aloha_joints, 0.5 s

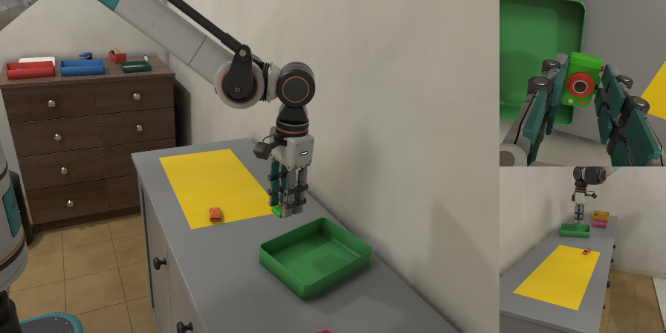R joints 30 56 123 0 90 -37, 700 -381 128, 1 0 -100, -12 99 0, 37. Torso joints 115. Camera 314 -1028 580, 37 81 -45, 92 -40 4
[0.520, 0.977, 2.155, 0.006, 1.563, -0.642, 0.31, 0.115]

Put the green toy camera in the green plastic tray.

[0.606, 1.157, 2.133, 0.002, 1.562, -0.834, 0.18, 0.115]
